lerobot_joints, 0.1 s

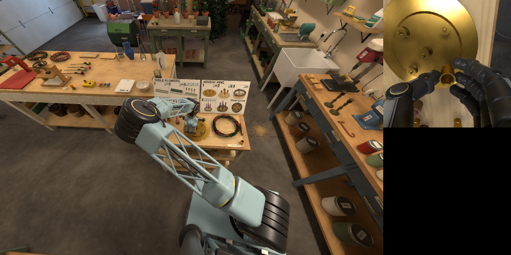R joints -75 68 -56 108 75 52 156, 578 359 81, 0 0 -100, -100 -6 0, 23, tips 0 -23 176, 30 18 177, 0 23 178, -30 17 177. Torso joints 705. Camera 10 220 964, 55 13 -83, 23 -97 0
{"j1.pos": -75.4, "j2.pos": 67.6, "j3.pos": -55.6, "j4.pos": 107.6, "j5.pos": 75.1, "j6.pos": 51.9, "j7.pos": 156.3, "grip.pos": 15, "thumb_x.pos": 0.0, "thumb_y.pos": -23.2, "thumb_z.pos": 176.1, "index_x.pos": 30.3, "index_y.pos": 17.7, "index_z.pos": 177.4, "middle_x.pos": 0.0, "middle_y.pos": 23.2, "middle_z.pos": 178.0, "ring_x.pos": -30.3, "ring_y.pos": 16.9, "ring_z.pos": 177.1, "t1.pos": 704.6}

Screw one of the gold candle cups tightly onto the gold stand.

{"j1.pos": -75.4, "j2.pos": 67.4, "j3.pos": -55.6, "j4.pos": 107.8, "j5.pos": 74.9, "j6.pos": 52.0, "j7.pos": 156.0, "grip.pos": 16, "thumb_x.pos": 0.0, "thumb_y.pos": -23.7, "thumb_z.pos": 175.6, "index_x.pos": 30.3, "index_y.pos": 17.6, "index_z.pos": 177.5, "middle_x.pos": 0.0, "middle_y.pos": 24.2, "middle_z.pos": 178.0, "ring_x.pos": -30.3, "ring_y.pos": 17.5, "ring_z.pos": 177.1, "t1.pos": 704.7}
